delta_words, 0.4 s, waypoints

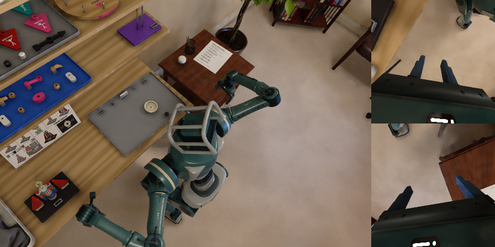R 468 1479 999, 0 100 0, -62 0 79, 110. L -225 1393 193, 2 100 7, 97 -1 -24, 40. Base. Camera 1553, 13 88 46, 99 -15 0

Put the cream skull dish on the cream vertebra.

R right 0 L right 26 down 12 away 117 tipaway 5 cw 3 tipright 1 open 7 B500500500
